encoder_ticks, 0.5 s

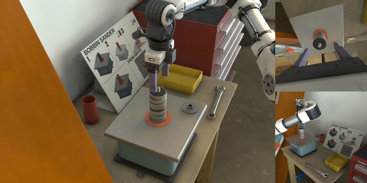R joints 52 111 -70 123 -61 94 -106, 589 98 305, 0 0 -100, 3 -100 0, 83. Torso joints 606. Base. Camera 250 823 877, 40 -69 -61, -88 -48 -3
2641,3313,1248,3446,1349,3116,838,83,606,0,0,2048

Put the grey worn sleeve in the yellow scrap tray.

2636,3317,1239,3449,1342,3105,864,83,606,0,0,2048
